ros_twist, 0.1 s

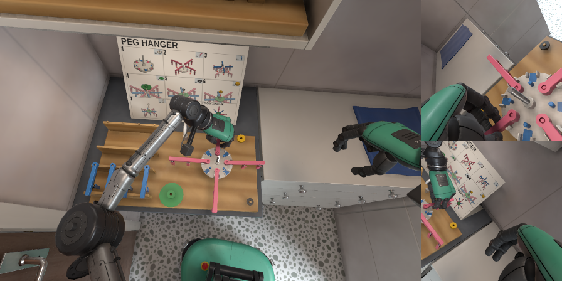R 452 -69 348, -1 -1 -100, 87 50 -2, 40, tips 15 19 124, 23 74 125, 7 74 125, -10 41 66, -22 39 60. L 531 204 112, 9 3 -100, -7 100 2, 6, tips 15 -35 124, 24 -56 125, 4 -56 125, -10 -43 56, -22 -42 51. Base. Camera 256 215 747, 40 2 -92, 18 -98 6

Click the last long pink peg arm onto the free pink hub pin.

right_twist: {linear: {x: 0.000, y: 0.000, z: 0.000}, angular: {x: 0.00, y: 0.00, z: 0.00}}
right_gripper: {position: 0.040}
right_thumb: {thumb_x: 0.000, thumb_y: 0.000, thumb_z: 0.000}
right_index: {index_x: 0.000, index_y: 0.000, index_z: 0.000}
right_middle: {middle_x: 0.000, middle_y: 0.000, middle_z: 0.000}
right_ring: {ring_x: 0.000, ring_y: 0.000, ring_z: 0.000}
right_little: {little_x: 0.000, little_y: 0.000, little_z: 0.000}
left_twist: {linear: {x: -0.005, y: -0.007, z: -0.005}, angular: {x: 0.06, y: -0.51, z: 0.06}}
left_gripper: {position: 0.000}
left_thumb: {thumb_x: 0.000, thumb_y: 0.000, thumb_z: 0.000}
left_index: {index_x: 0.000, index_y: 0.000, index_z: 0.000}
left_middle: {middle_x: -0.003, middle_y: -0.006, middle_z: 0.009}
left_ring: {ring_x: 0.000, ring_y: 0.000, ring_z: 0.000}
left_little: {little_x: 0.000, little_y: 0.000, little_z: 0.000}
cmd_vel: {linear: {x: 0.000, y: 0.000}, angular: {z: 0.00}}
